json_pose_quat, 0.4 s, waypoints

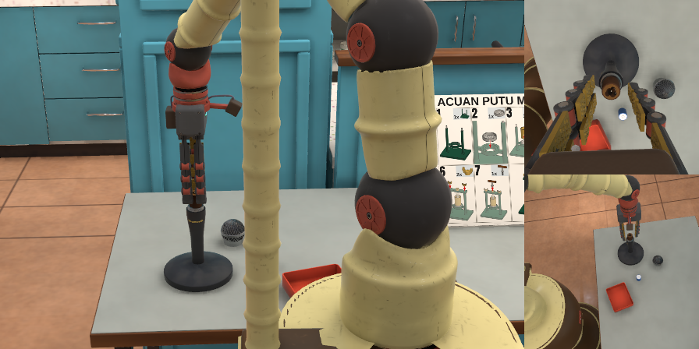R 473 320 196, 0 0 -100, 100 0 0, 44. Camera -925 199 855, 91 -1 -41, -1 -100 0
{"arm": {"position": [0.473, 0.320, 0.196], "rotation": [0.003, 0.707, 0.707, 0.000], "gripper": 0.044}}

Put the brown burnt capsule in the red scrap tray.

{"arm": {"position": [0.473, 0.321, 0.177], "rotation": [0.003, 0.707, 0.707, 0.001]}}
